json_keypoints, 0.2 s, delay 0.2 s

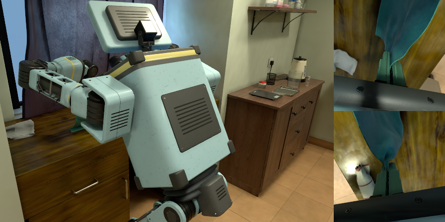R 536 -113 933, 27 0 -96, 96 0 27, 2. L 544 71 930, 27 11 -96, -96 -1 -27, 2. Base. Camera -637 696 1399, 63 -69 -36, -72 -69 4
{"right": {"points": [503.5, -113.4, 1049.0, 525.2, -113.1, 930.4, 546.2, -113.1, 936.3]}, "left": {"points": [511.7, 58.3, 1044.8, 533.4, 70.9, 926.9, 554.5, 71.1, 932.9]}, "base": [0.0, 0.0, 0.000]}

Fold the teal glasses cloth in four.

{"right": {"points": [463.9, -113.2, 1018.9, 493.0, -113.4, 902.1, 512.0, -113.3, 908.5]}, "left": {"points": [472.5, 58.5, 1015.3, 501.0, 71.0, 898.9, 520.0, 71.1, 905.3]}, "base": [-0.1, 0.0, 0.000]}
